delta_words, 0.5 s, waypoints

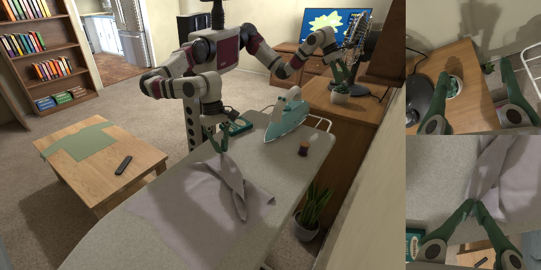R 34 436 554, 15 94 -30, -89 0 -45, 1. L 609 376 949, 40 78 -48, -73 -5 -68, 100. Camera 1367, -3 57 82, 100 6 0

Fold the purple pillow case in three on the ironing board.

R left 27 up 36 near 17 tipaway 3 ccw 1 tipright 3 close 1 L right 0
